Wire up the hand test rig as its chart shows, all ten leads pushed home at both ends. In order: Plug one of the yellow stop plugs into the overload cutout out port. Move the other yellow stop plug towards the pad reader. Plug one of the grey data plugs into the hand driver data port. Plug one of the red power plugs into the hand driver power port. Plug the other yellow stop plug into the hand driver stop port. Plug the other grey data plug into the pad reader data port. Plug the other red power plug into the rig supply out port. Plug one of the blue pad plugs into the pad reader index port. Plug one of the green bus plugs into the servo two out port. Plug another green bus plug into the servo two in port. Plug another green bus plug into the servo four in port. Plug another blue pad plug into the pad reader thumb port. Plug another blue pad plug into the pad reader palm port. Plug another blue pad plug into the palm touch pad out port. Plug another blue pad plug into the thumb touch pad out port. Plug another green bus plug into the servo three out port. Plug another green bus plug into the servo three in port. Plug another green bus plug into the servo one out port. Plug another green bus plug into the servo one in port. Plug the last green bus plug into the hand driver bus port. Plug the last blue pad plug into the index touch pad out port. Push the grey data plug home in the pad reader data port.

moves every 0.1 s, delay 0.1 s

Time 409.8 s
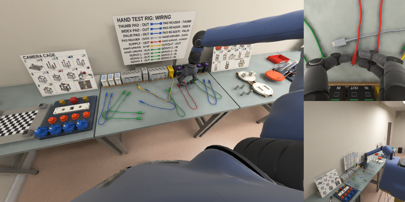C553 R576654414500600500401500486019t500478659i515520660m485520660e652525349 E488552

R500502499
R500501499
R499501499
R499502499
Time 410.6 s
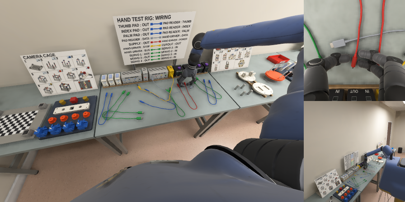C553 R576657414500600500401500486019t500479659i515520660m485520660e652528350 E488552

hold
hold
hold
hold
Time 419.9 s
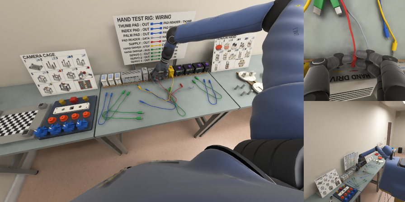C553 R515648422475597499408476470004t500486658i515511660m485513660e624526369 E488552

hold
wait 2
R499498500
R499499501
R499499502
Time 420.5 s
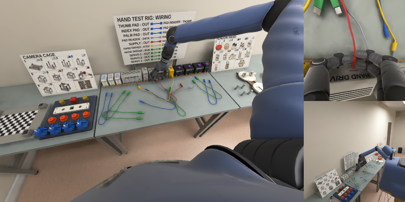C553 R515648422475597499408476470004t500486658i515511660m485513660e624526369 E488552

R499499503
R498499503
R498498504
hold
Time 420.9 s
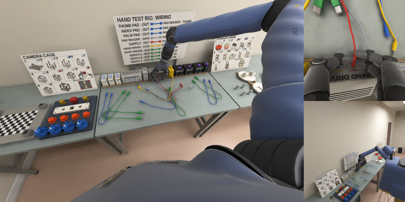C553 R515648423475597499408476469004t500486658i515511660m485513660e623526370 E488552

R499498504
R499498504
R498498504
hold
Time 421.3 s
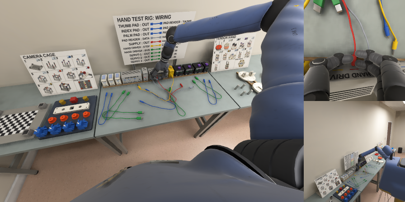C553 R515648423475597499408476470003t500486658i515511660m485512660e623526370 E488552

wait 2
R499498501
R500498499t500504497i500499498m500497498
Rt500496500i500506500m500505500
R500498498t500493501i500509500m500508500
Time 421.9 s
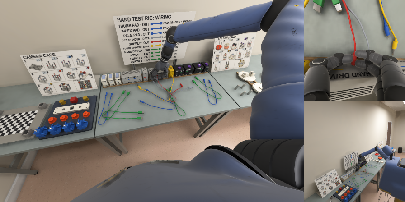C553 R515648423475597499408476470004t500486658i515511660m485512660e623526370 E488552

R499499498500499501500t500492501i500509501m500508500
R499500498499499503500t500495500i500505500m500504500
R500501499497499506500t500499500i500502500
R500501499496498508500
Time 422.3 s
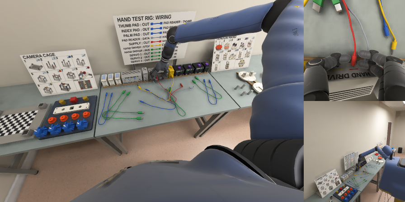C553 R515648423473596498409474469019t500478659i515520660m485520660e625527369 E488552

R500501499497498507500
R499500500498499505500
hold
hold
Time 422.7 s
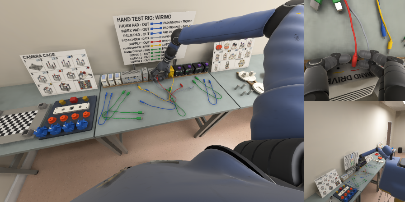C553 R515649423464593493412464469019t500479659i515520660m485520660e629531367 E488552

hold
Rt500506500i500495500m500495500
hold
hold
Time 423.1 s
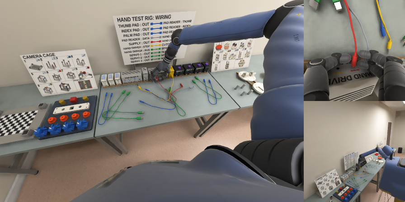C553 R515649423464593493412463469014t500482659i515518660m485518660e629532367 E488552

Rt500503500i500495500m500495500
Rt500498500i500495500m500500501
Ri500499500m500501500
Rt500505497i500497498m500495498
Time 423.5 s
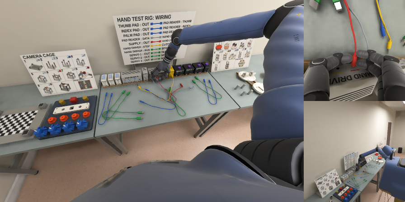C553 R515649423464593493412463469009t500483659i515513660m485516661e629532367 E488552

Rt500511494i500493496m500491496
Rt500514492i500490494m500488494
Ri500490495
Rt500512493
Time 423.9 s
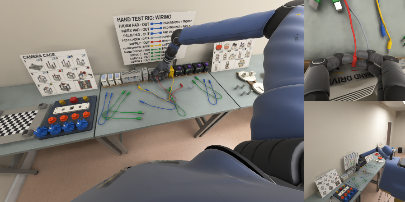C553 R515649423464593493412463469005t500486658i515513659m485514660e629532367 E488552

hold
Rt500512493i500490495
Rm500489494
hold
Rt500511494i500491496m500490495
Rt500505497i500497498m500495497
Rt500497500i500503500m500502500
Rt500495501i500505501m500504501
Rt500495501i500505501m500504500
Rt500496501
Rt500499500m500501500
